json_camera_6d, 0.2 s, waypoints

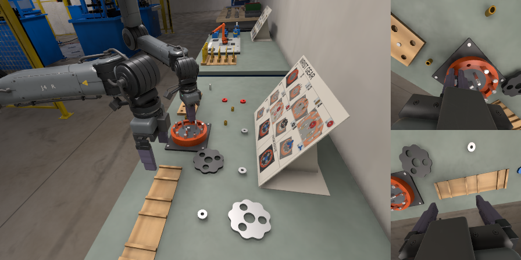R -101 57 525, 7 80 59, -18 60 -78, 94. L -18 -53 828, 8 80 59, 39 52 -76, 11. Base. Camera 506, -7 -80 -59
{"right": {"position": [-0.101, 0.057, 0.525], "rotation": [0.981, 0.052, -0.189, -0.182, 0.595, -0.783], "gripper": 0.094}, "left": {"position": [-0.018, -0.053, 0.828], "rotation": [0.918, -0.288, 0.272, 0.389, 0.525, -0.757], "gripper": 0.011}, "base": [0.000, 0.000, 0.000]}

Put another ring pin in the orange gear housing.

{"right": {"position": [-0.101, 0.057, 0.525], "rotation": [0.981, 0.052, -0.189, -0.182, 0.595, -0.783], "gripper": 0.094}, "left": {"position": [-0.018, -0.050, 0.830], "rotation": [0.919, -0.286, 0.273, 0.388, 0.525, -0.758], "gripper": 0.000}, "base": [0.000, 0.000, 0.000]}
